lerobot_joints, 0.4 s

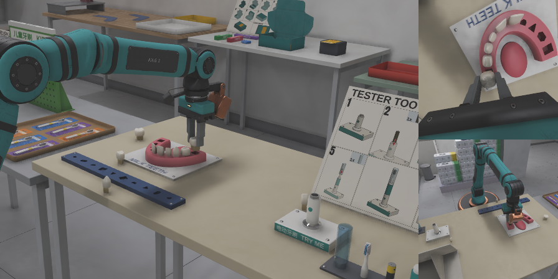R joints -16 23 78 0 78 11, 855 231 874, 0 0 -100, -9 100 0, 31. Camera 93 -993 1404, 52 78 -34, 84 -54 2
{"j1.pos": -16.3, "j2.pos": 23.4, "j3.pos": 78.2, "j4.pos": -0.2, "j5.pos": 78.2, "j6.pos": 10.9, "grip.pos": 28}

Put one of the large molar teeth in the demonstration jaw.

{"j1.pos": -16.5, "j2.pos": 23.4, "j3.pos": 78.5, "j4.pos": -0.3, "j5.pos": 77.4, "j6.pos": 10.7, "grip.pos": 25}
